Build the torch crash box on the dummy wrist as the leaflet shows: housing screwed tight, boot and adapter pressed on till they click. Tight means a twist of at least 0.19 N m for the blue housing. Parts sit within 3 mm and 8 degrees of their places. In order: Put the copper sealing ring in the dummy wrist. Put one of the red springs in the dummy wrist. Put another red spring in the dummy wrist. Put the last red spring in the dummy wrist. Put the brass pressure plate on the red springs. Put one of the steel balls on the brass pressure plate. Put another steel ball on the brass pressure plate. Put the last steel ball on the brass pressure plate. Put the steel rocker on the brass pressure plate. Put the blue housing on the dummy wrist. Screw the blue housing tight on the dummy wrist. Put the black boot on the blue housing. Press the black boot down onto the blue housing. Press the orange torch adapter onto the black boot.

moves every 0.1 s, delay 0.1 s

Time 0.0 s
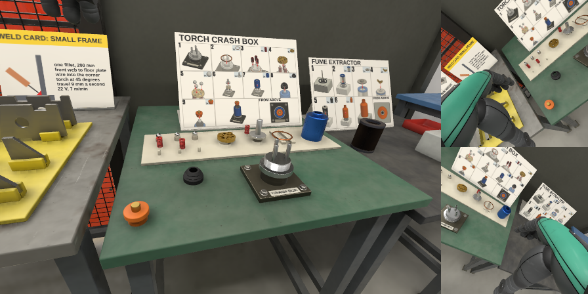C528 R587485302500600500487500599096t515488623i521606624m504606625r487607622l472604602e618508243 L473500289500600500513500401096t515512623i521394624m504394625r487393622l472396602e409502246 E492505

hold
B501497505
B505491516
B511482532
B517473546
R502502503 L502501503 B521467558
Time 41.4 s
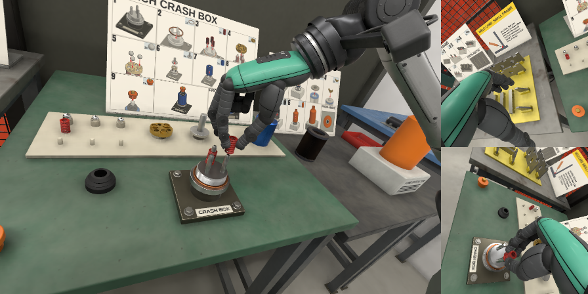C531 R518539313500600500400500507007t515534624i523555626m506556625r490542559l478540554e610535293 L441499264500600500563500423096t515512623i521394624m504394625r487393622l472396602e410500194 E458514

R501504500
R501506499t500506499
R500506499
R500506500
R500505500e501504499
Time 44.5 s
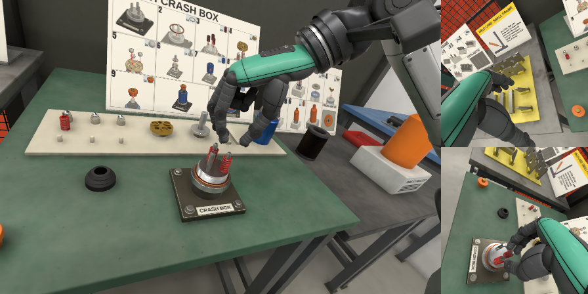C531 R519537312500600500400500507016t515531625i523562626m506562626r490540566l478539559e610535293 L441497264500600500563500423096t515512623i521394624m504394625r487393622l472396602e410499194 E458514

R493500502t500495500i500505500m500505500
R486500504500499500500
R478499506500498500500
R471499508500497500500e480491518
R467501509501496500500
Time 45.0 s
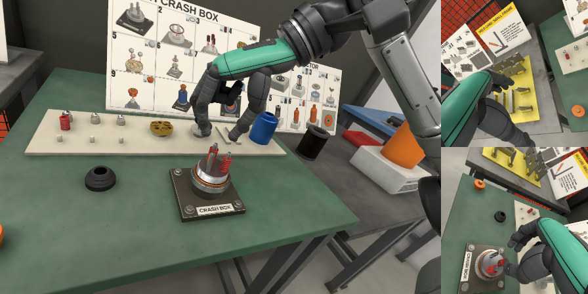C531 R512537315500600500400500505025t515527625i523567626m506567626r490540566l478539559e605534298 L441498264500600500563500423096t515512623i521394624m504394625r487393622l472396602e410499194 E458514

R465502509501496501500
R463503510500496500500e470494521
R461499511500496500500
R460498512501497501500
R461498512501497501500
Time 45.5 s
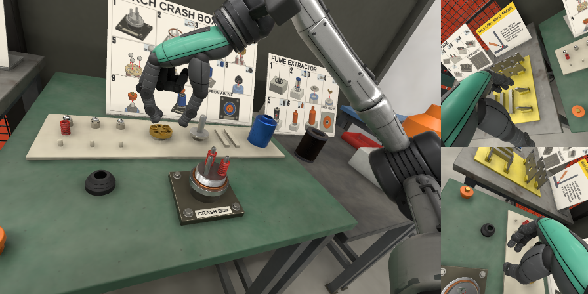C531 R494539320501600500400501498026t515526625i523567626m506567626r490540566l478539559e589531310 L441499264500600500563500423096t515512623i521394624m504394625r487393622l472396602e409500194 E458514

R462499512501496501500e465492513
R462500512500496500500
R461501512500496500500
R461501511501496501500
R461501510501497501500
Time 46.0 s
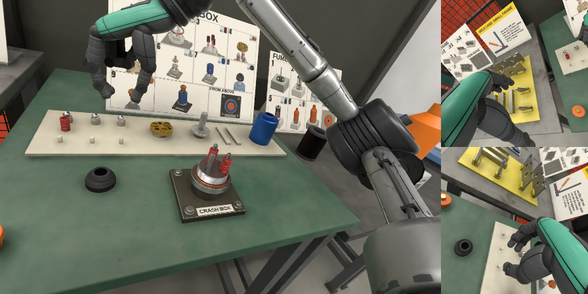C531 R471538327501600499401501490026t515526625i523567626m506567626r490540566l478539559e570526316 L441498264500600500563500423096t515512623i521394624m504394625r487393622l472396602e410499194 E458514

R461501510501497501500
R462505510501497501500
R466511510501497501500e469498499
R471519509
R476525508
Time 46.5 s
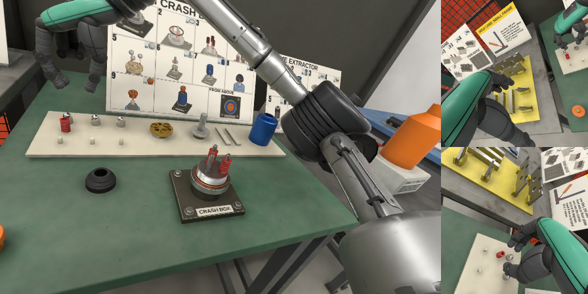C531 R451542333500600500401500484026t515526625i523567626m506567626r490540566l478539559e550526317 L441498264500600500563500423096t515512623i521394624m504394625r487393622l472396602e410500194 E458514

R485530505500500500500
R492528502
R498523500
R501517500
R502508500
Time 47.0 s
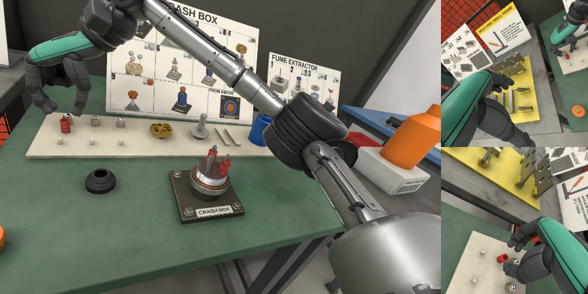C531 R445556334500600500401500484026t515526625i523567626m506567626r490540566l478539559e545531318 L441499264500600500563500423096t515512623i521394624m504394625r487393622l472396602e410500194 E458514

hold
hold
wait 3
R500501499
R501503499
R501505499
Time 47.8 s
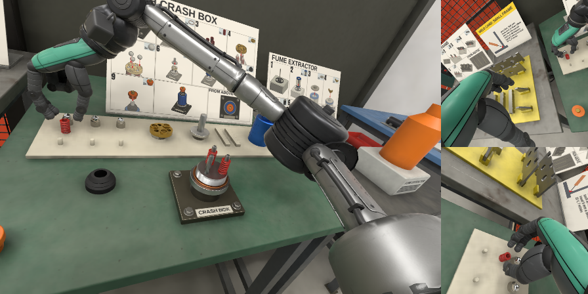C531 R445558334500600500401500484026t515526625i523567626m506567626r490540566l478539559e546532318 L441499264500600500563500423096t515512623i521394624m504394625r487393622l472396602e410500194 E458514

R500505499
R500505499
R501505500e503499501
R501505500
R501504500
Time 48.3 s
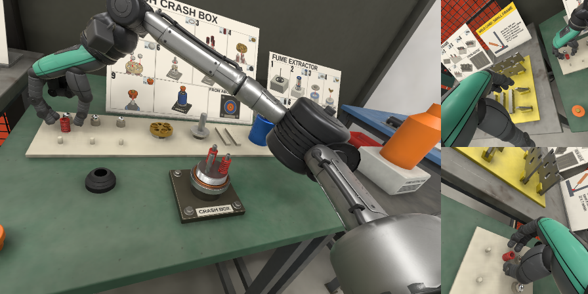C531 R446560334500600500401500484026t515526625i523567626m506567626r490540566l478539559e547533318 L441498264500600500563500423096t515512623i521394624m504394625r487393622l472396602e410500194 E458514

R500502499
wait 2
R500500500
hold
Rt500505500i500495500m500496500
Rt500507500i500493500m500494500
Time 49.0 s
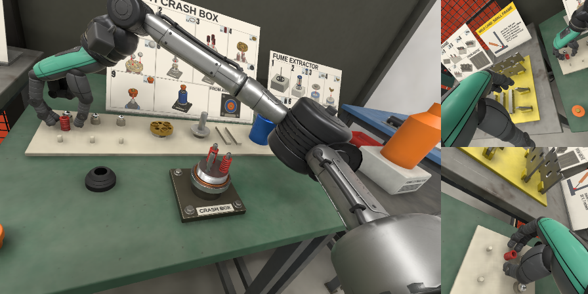C531 R446561334500600500401500484026t515526625i523567626m506567626r490540566l478539559e548532318 L441498264500600500563500423096t515512623i521394624m504394625r487393622l472396602e410499194 E458514

Rt500507500
Rt500506500i500493500m500494500
Rt500505500i500493500m500494500
Rt500506500i500493500m500494500
Rt500502499i500497499m500499499
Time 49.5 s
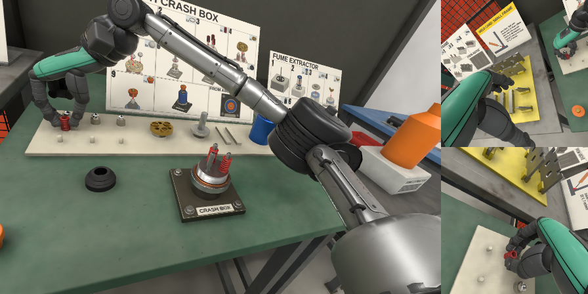C531 R446561334500600500401500484010t515534625i523559626m506560626r490540566l478539559e548532318 L441498264500600500563500423096t515512623i521394624m504394625r487393622l472396602e410499194 E458514

Rt501507497i499497498m500498498r500500499
Rt501508497i499497498m500497498r500500497l501500498
Rt501509498i499496499
Rt500507499m500496499r500500497l501500497
R501498500t500507498r500500497
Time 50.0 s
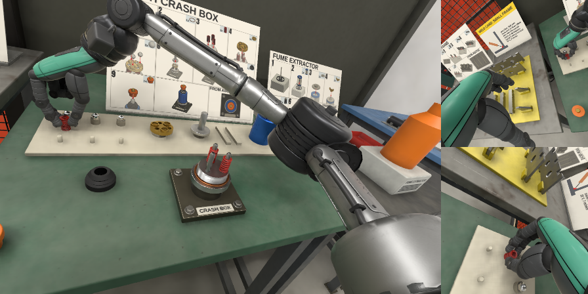C531 R446561334500600500401500484006t515536624i524556626m506558626r490540564l479539558e548532318 L441498264500600500563500423096t515512623i521394624m504394625r487393622l472396602e410499194 E458514

R500493499
R499486498r500501498l500501498
R499478499
R502472500
R508470498500501500500t501507498m500496498r500501499l500501499
